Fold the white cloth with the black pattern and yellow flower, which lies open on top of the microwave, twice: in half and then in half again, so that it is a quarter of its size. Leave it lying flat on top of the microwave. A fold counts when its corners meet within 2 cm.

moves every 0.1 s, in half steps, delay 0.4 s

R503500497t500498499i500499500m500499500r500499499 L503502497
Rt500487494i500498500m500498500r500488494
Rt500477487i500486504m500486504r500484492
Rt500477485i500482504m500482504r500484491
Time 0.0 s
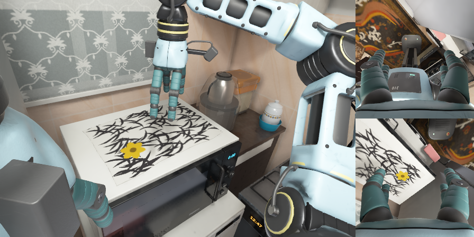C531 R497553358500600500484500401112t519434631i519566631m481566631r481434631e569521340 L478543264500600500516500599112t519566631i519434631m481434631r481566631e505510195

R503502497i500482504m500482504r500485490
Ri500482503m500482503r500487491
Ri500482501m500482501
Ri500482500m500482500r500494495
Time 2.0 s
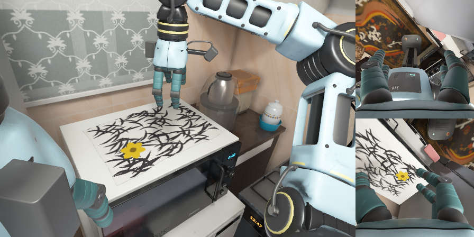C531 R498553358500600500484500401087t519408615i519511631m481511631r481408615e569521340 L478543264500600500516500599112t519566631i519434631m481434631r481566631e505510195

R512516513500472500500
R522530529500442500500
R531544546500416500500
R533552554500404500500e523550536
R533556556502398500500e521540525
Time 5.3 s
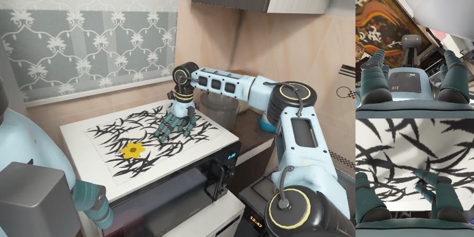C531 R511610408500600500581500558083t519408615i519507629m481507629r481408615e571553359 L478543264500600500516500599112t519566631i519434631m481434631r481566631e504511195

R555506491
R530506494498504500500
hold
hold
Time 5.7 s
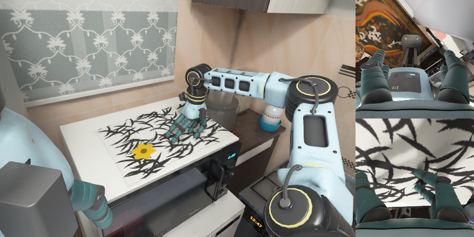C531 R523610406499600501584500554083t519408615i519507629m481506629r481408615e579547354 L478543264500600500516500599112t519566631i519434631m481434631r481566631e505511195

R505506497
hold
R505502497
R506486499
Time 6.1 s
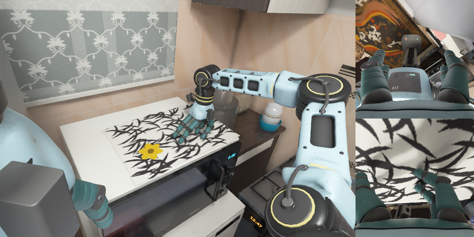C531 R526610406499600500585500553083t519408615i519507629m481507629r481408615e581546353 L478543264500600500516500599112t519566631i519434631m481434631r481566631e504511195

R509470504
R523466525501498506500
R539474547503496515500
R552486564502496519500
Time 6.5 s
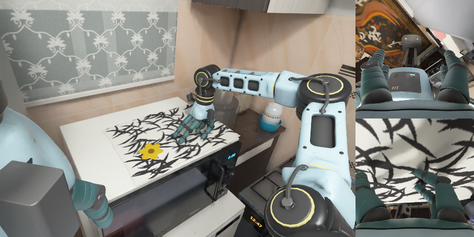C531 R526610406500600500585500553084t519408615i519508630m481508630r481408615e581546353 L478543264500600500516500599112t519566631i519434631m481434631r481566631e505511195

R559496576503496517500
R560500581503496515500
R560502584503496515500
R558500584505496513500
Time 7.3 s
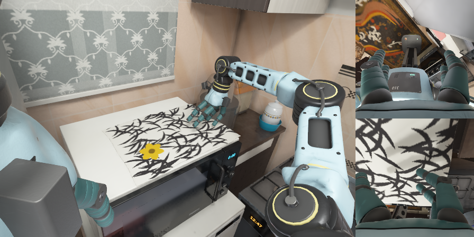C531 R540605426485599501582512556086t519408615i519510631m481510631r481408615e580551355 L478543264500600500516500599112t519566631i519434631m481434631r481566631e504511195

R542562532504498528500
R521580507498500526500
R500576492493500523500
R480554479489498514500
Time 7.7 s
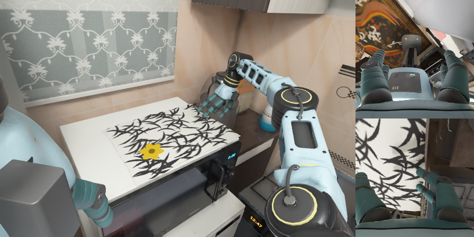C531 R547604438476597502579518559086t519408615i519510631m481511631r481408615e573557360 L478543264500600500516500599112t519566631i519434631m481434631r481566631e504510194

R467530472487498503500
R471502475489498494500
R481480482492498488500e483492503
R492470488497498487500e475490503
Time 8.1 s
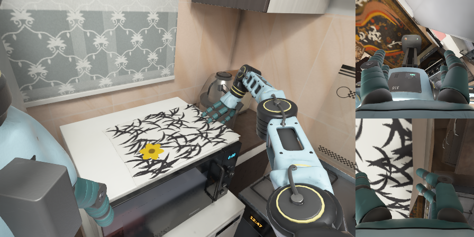C531 R550616440462593500575531558086t519408615i519511631m481511631r481408615e566566363 L478543264500600500516500599112t519566631i519434631m481434631r481566631e504511194

R498472489498498489500e475492503
R500476492500500492500e479492504
R500478492500500492500e481492502
R500476490e489492502
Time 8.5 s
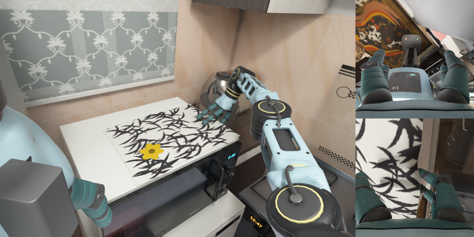C531 R546616438465593495575532558086t519408615i519511631m481511631r481408615e563567363 L478543264500600500516500599112t519566631i519434631m481434631r481566631e504510194

R498472489e497490497
R499474487e502488500
hold
hold
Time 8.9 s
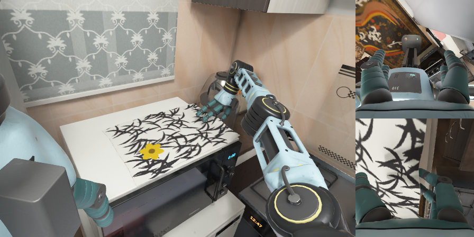C531 R545611437470595494577528558086t519408615i519511631m481511631r481408615e559566364 L478543264500600500516500599112t519566631i519434631m481434631r481566631e504510194

R500498492500500500500
hold
hold
R502500492
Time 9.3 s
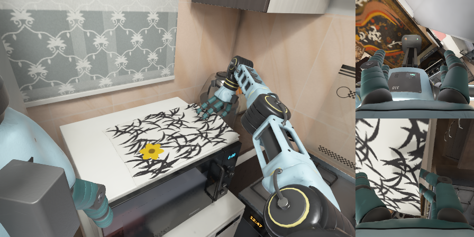C531 R545608437471595494577527558086t519408615i519511631m481511631r481408615e559565364 L478543264500600500516500599112t519566631i519434631m481434631r481566631e505511194

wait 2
Rt500512509r500506505
Rt500523515r500515511
Rt500523514r500515511
Rt500527511r500515509
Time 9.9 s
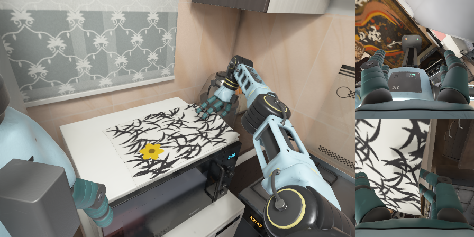C531 R545608437471595494577527558086t519408615i519511631m481511631r481408615e559565364 L478543264500600500516500599112t519566631i519434631m481434631r481566631e505511195

Rt500531509r500516509
Rt500532506r500517508
Rt500532502r500517507
Rt500532498r500518506
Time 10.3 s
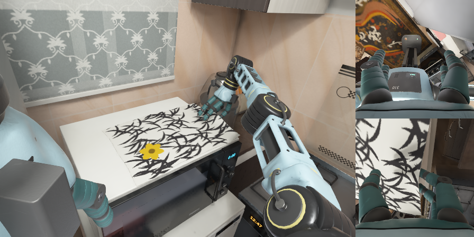C531 R545608437471595494577527558065t519429629i519511631m481511631r481420625e559565364 L478543264500600500516500599112t519566631i519434631m481434631r481566631e505511195

Rt500531494r500518505
Rt500529491r500518504
Rt500523490r500518503
Rr500518502
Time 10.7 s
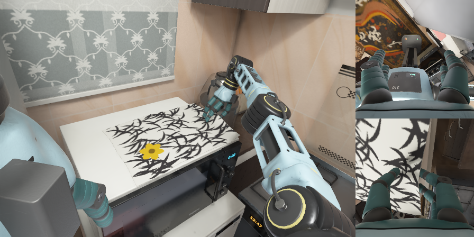C531 R545608437471595494577527558027t519467636i519511631m481511631r481438633e559565364 L478543264500600500516500599112t519566631i519434631m481434631r481566631e505511195

Rr500518500
Rr500518499
Rr500518498
Rr500518497
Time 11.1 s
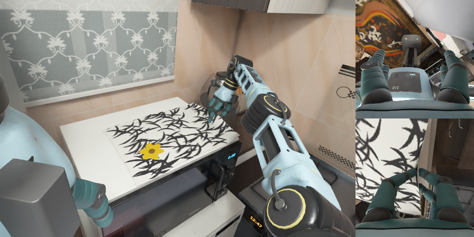C531 R545608437471595494577527558000t519498628i519514632m481511631r481458638e559565364 L478543264500600500516500599112t519566631i519434631m481434631r481566631e505511195

Rr500515497
Rr500501498
Rr500508497
Rr500507497
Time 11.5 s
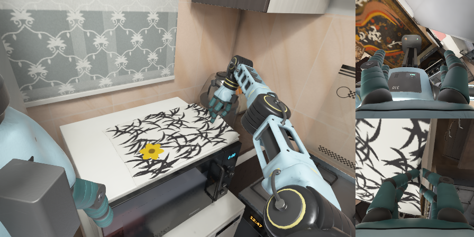C531 R545608437471595494577527558000t519501626i519516633m481511631r481478637e559565364 L478543264500600500516500599112t519566631i519434631m481434631r481566631e505511195

Rr500510496
Rr500507496
Rr500505496
Rr500505496
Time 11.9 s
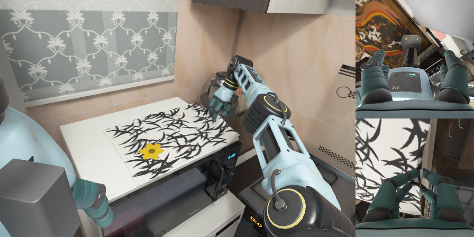C531 R545608437471595494577527558000t519502626i519516633m481511631r481490634e559565364 L478543264500600500516500599112t519566631i519434631m481434631r481566631e505511195

Rr500506496
Rr500506495
Rr500506495
Rr500506495
Rr500507495
Rr500507494
Rr500507494
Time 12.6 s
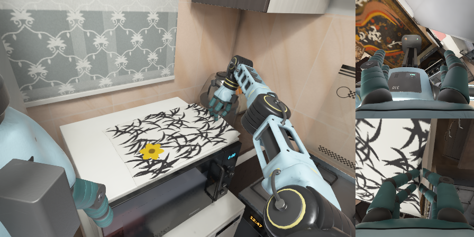C531 R545608437471595494577527558000t519502626i519516633m481514632r481498627e559565364 L478543264500600500516500599112t519566631i519434631m481434631r481566631e505511195

Rr500507494
Rr500507494
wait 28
R491488496506500493500e524472493
R492492490507500487500e552462485
R495498485508502481500e563456483
R501506478506504481500
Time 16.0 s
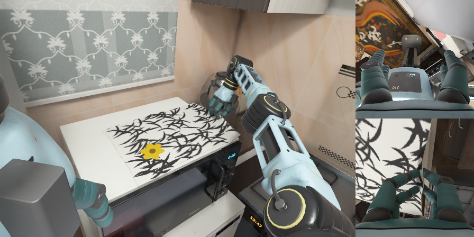C531 R545608437471595494577527558000t519503625i519516633m481515633r481503622e559565364 L478543264500600500516500599112t519566631i519434631m481434631r481566631e505511195

R498504479509504479500
R490496479515502470500
R480490479519502459500
R472484478525502452500
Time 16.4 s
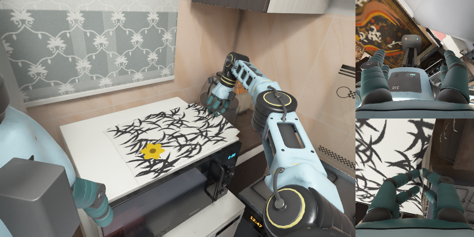C531 R543606437477597498578520559000t519503625i519516633m481515633r481503622e565560362 L478543264500600500516500599112t519566631i519434631m481434631r481566631e505511195

R468484477527502449500
R467484474530502447500e472446488
R465486474530502447500e461454492
R463488474530500447500
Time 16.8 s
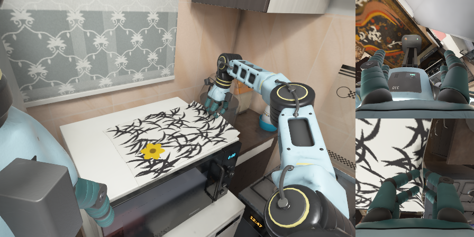C531 R542605435496600506581500558000t519503625i519516633m481515633r481503622e571551359 L478543264500600500516500599112t519566631i519434631m481434631r481566631e504511195

R459492473529500449500
R444498464523500460500
R429502452516500475500
R425504447509500488500
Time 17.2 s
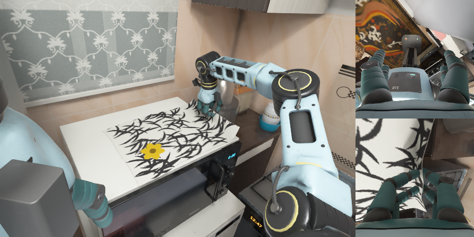C531 R538603432522596519578471555000t519503625i519516633m481515633r481503622e568545357 L478543264500600500516500599112t519566631i519434631m481434631r481566631e505511195

R433506451506500493500
R454504466
hold
R492502490
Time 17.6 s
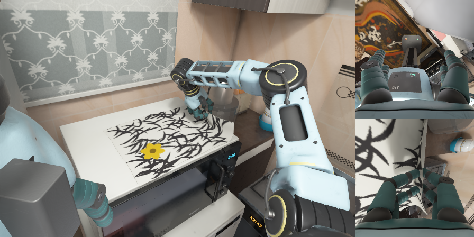C531 R529602427544584532568446549000t519503625i519516633m481515633r481503622e560542357 L478543264500600500516500599112t519566631i519434631m481434631r481566631e505511195

hold
hold
hold
hold
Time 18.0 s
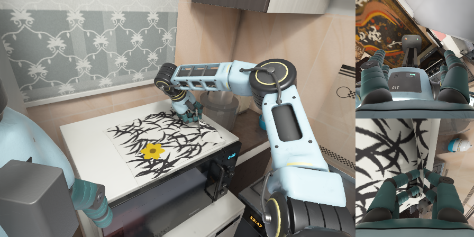C531 R520602421547582534566442548000t519503625i519516633m481515633r481503622e555542358 L478543264500600500516500599112t519566631i519434631m481434631r481566631e505511195

hold
hold
hold
hold
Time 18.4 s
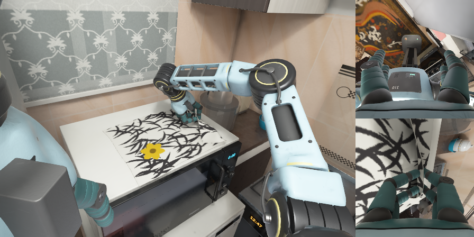C531 R520602421546582533566443548000t519503625i519516633m481515633r481503622e555542358 L478543264500600500516500599112t519566631i519434631m481434631r481566631e505511195

R485502484
R466502470
R443502453500500502500
R427502441
R413504430
R406504425497500503500
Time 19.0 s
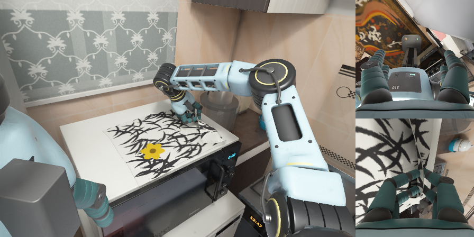C531 R520602421546582533566443548000t519503625i519517633m481515633r481503622e555542358 L478543264500600500516500599112t519566631i519434631m481434631r481566631e505511195

R400506421
R400504421497500505500
R404504422497500505500
R410504425497500505500
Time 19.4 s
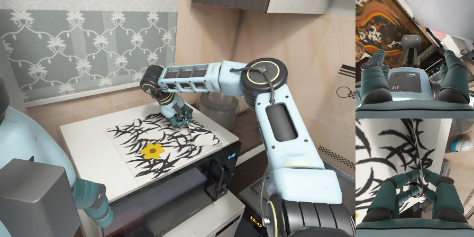C531 R507603412546582534567443548000t519503625i519517633m481515633r481503622e546541357 L478543264500600500516500599112t519566631i519434631m481434631r481566631e505511195

R420504434497500505500
R432504445
R455504462497500503500
hold
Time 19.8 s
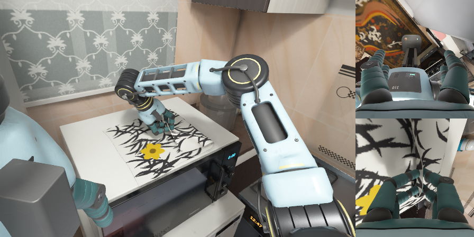C531 R491603400545583532568445549000t519503625i519517633m481515633r481503622e535539354 L478543264500600500516500599112t519566631i519434631m481434631r481566631e505511195

hold
hold
hold
hold
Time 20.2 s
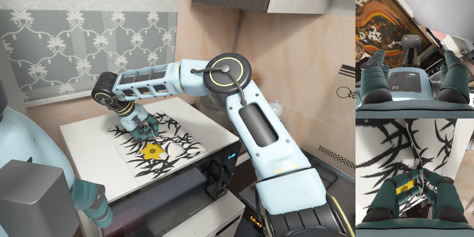C531 R481604392544584532568446549000t519503625i519517633m481515633r481503622e528539351 L478543264500600500516500599112t519566631i519434631m481434631r481566631e505511195

hold
hold
R502498498
hold
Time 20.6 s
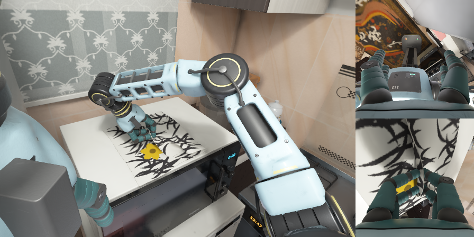C531 R480604391543585531569447550000t519503625i519517633m481515633r481503622e527539351 L478543264500600500516500599112t519566631i519434631m481434631r481566631e505511195

hold
hold
hold
R484500480500500502500
R465502462
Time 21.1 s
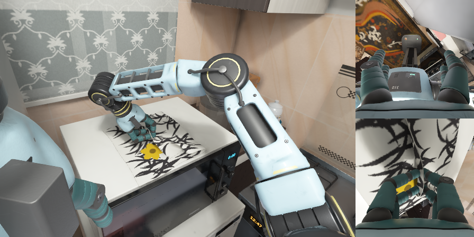C531 R480604392543585531569447550000t519503625i519517633m481515633r481503622e527539351 L478543264500600500516500599112t519566631i519434631m481434631r481566631e505511195

R447504444497500505500
R436506435494500507500
R439508440494500509500
R449508450494500509500
R468506467
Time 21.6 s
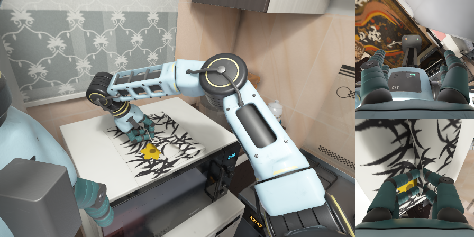C531 R477604389543585531569448550000t519503625i519517633m481515633r481503622e524539349 L478543264500600500516500599112t519566631i519434631m481434631r481566631e505511195

R486504481
hold
hold
hold
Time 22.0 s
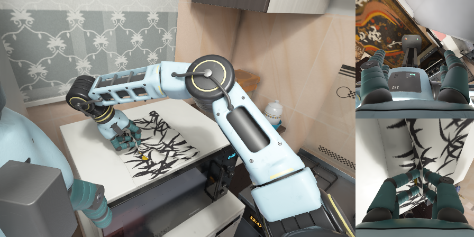C531 R468605381540587529571451551000t519503625i519517633m481515633r481503622e519539346 L478543264500600500516500599112t519566631i519434631m481434631r481566631e505511195

hold
hold
hold
hold
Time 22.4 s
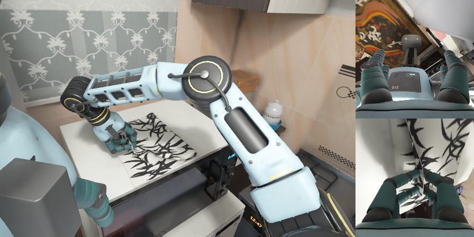C531 R466605379538588528572453552000t519503625i519517633m481515633r481503622e518539346 L478543264500600500516500599112t519566631i519434631m481434631r481566631e505511195

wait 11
R503500495491500512500
R502500492483500523500
R502500490477500532500
R503502488474500535500
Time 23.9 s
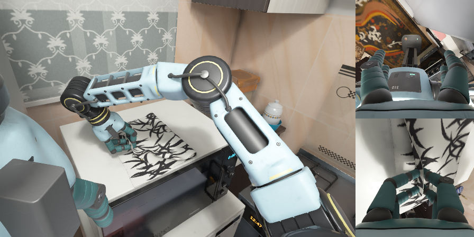C531 R466605379538588528572453552000t519503625i519517633m481515633r481503622e518539346 L478543264500600500516500599112t519566631i519434631m481434631r481566631e505511195

R501502488474500537500
R499502487474500537500
R500502490482500527500
hold
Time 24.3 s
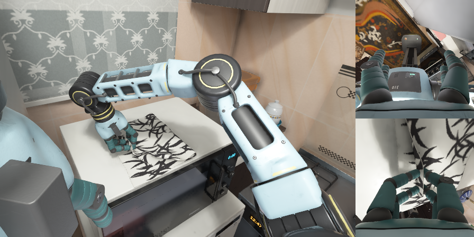C531 R465605378527594520576466555000t519503625i519517633m481515633r481503622e523539349 L478543264500600500516500599112t519566631i519434631m481434631r481566631e505511195

R501500494
R501500496498500502500
hold
R503500497
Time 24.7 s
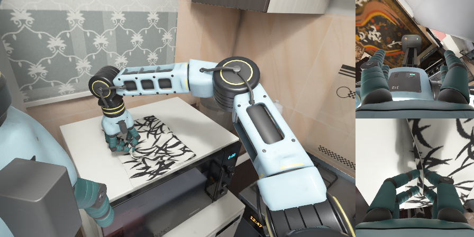C531 R465606376510599508580487558000t519503625i519517633m481515633r481503622e533541354 L478543264500600500516500599112t519566631i519434631m481434631r481566631e505511195

hold
hold
hold
hold
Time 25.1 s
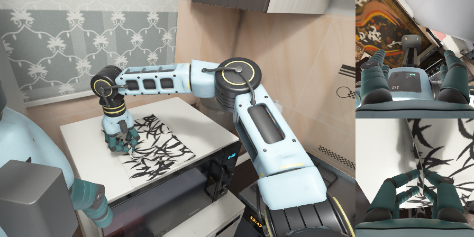C531 R464606376509599506580489558000t519503625i519517633m481515633r481503622e534542355 L478543264500600500516500599112t519566631i519434631m481434631r481566631e505511195

R503500497
hold
hold
hold
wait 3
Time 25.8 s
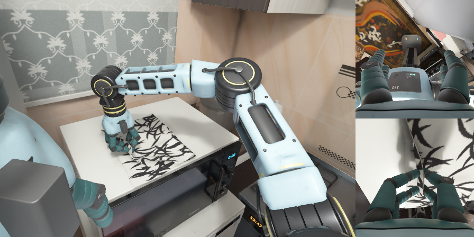C531 R465606376509599506580489558000t519503625i519517633m481515633r481503622e534542355 L478543264500600500516500599112t519566631i519434631m481434631r481566631e505511195

hold
hold
hold
hold
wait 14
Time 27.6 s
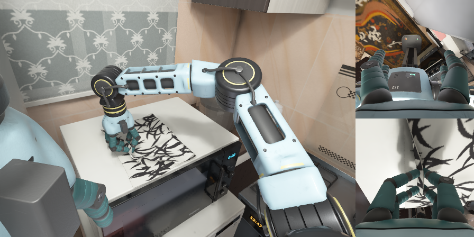C531 R465606376509599506580489558000t519503625i519517633m481515633r481503622e534542355 L478543264500600500516500599112t519566631i519434631m481434631r481566631e505511195

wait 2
Rt500485506i500500498m500501499r500485507
Rt500481505
Rt500475508r500485507
Rt500470506r500484505
Rt500469503r500484504
Rt500469500r500483504
Rt500468496r500483503
Rt500469492r500483502
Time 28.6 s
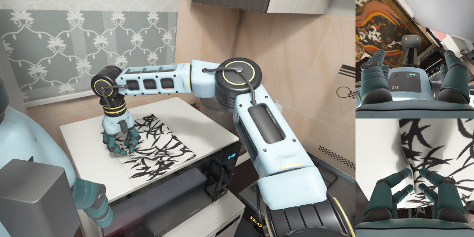C531 R465606376509599506580489558018t519482632i519516631m481516632r481489628e534542355 L478543264500600500516500599112t519566631i519434631m481434631r481566631e505511195

Rt500470488r500483500
Rt500474486r500483499
Rt500481488r500483498
Rt500487491r500483497
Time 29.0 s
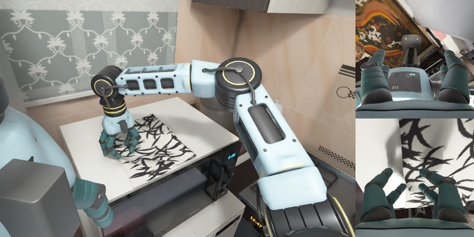C531 R465606376509599506580489558058t519443633i519517631m481516632r481471633e534542355 L478543264500600500516500599112t519566631i519434631m481434631r481566631e505511195

Rr500483496
Rt500497498r500483495
R503498497500502502500r500483495
R503480497499510504500r500487495
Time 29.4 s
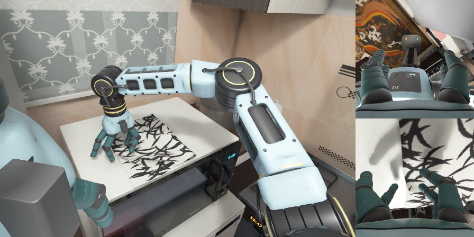C531 R465606376509599506580489558088t519413618i519517631m481516632r481452632e534542355 L478543264500600500516500599112t519566631i519434631m481434631r481566631e505511195

R504462499496522507500r500490496
R507460506496546507500r500492497
R510470512498568508500r500494498
R511480525498584508500r500495498
